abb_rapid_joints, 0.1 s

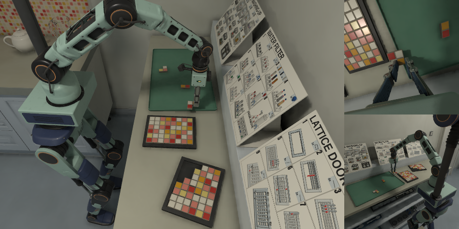R joints 4 48 25 87 -24 51 31, 580 125 70, 0 0 -100, 3 100 0, 24. Torso joints 402. Base. Camera 515 -697 835, -4 69 -73, 100 7 1
MoveAbsJ [3.8,47.7,25.1,86.7,-24.1,50.8,31.1], vmax, fine, tool0;
g_MoveTo 23.9;
Set_torso [402.5];
Set_base [0.0,0.0,0.0];

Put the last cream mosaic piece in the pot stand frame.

MoveAbsJ [9.5,46.3,26.1,88.6,-24.2,51.2,28.8], vmax, fine, tool0;
g_MoveTo 18.0;
Set_torso [403.6];
Set_base [-0.1,-0.2,0.0];
